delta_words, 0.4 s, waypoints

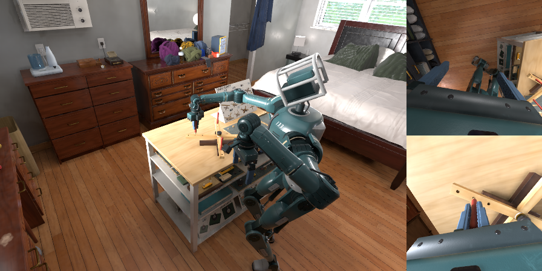R -33 834 1365, 0 100 0, 79 0 62, 13. L 164 591 657, 0 100 0, -28 0 96, 110. Base. Camera 978, 1 55 83, 100 -3 0

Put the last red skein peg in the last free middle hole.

R down 8 near 1 cw 1 close 13 L right 0 cw 1 B500500500
